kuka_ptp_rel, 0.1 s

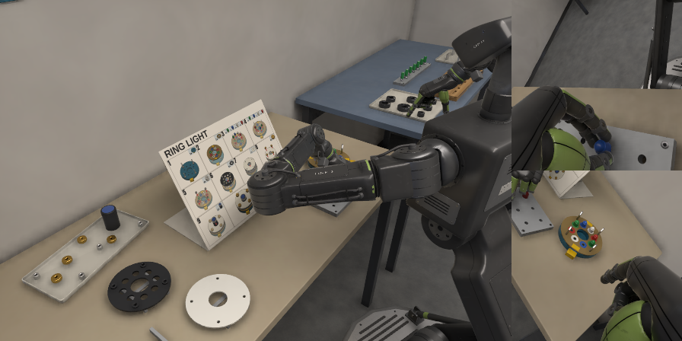R joints 91 85 -68 137 102 -68 10, 328 -231 1040, 0 2 -100, 71 71 1, 72, tips 15 -12 123, 15 105 124, 7 44 75, -10 40 66, -21 39 60. L joints 70 54 -79 117 109 -72 -64, 321 135 877, 0 0 -100, 50 86 0, 8, tips 15 -33 124, 24 -56 126, 6 -58 125, -10 -41 58, -21 -41 52. Torso joints 386. Base. Camera -367 868 1614, 71 -44 -55, -54 -84 -2

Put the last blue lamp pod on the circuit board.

R: GRIP(71.7)
L: PTP_REL {A1 0.56, A2 -0.01, A3 0.42, A4 0.11, A5 0.57, A6 -0.53, A7 0.41}
L: GRIP(0.0)
